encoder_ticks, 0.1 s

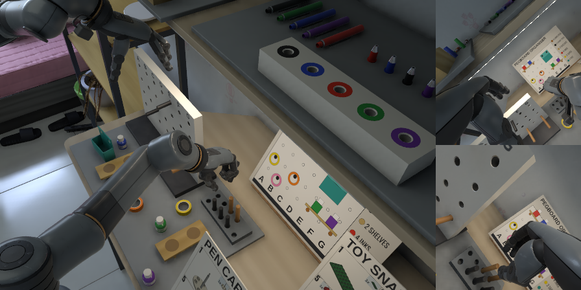R joints 78 56 -84 85 56 -46 41, 747 -189 155, 13 -18 -98, 94 32 7, 26, tips 17 25 124, 25 68 125, 6 69 124, -13 40 66. L joints 97 32 -53 84 63 -99 65, 630 -38 432, 0 0 -100, -100 0 0, 96, tips 17 13 122, 29 -106 123, 6 -107 125, -18 -107 121. Torso joints 730. Camera 476 -727 921, 30 62 -73, 90 -44 0
2938,2688,1087,3019,2690,1523,2513,26,17,25,124,25,68,125,6,69,124,-13,40,66,3151,2411,1440,2999,2764,920,2788,96,17,13,122,29,-106,123,6,-107,125,-18,-107,121,730

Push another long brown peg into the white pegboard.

2924,2655,1104,2945,2755,1524,2523,27,17,26,124,25,68,125,6,69,124,-13,40,66,3151,2411,1440,2998,2764,920,2788,96,17,13,122,29,-106,123,6,-107,125,-18,-107,121,730
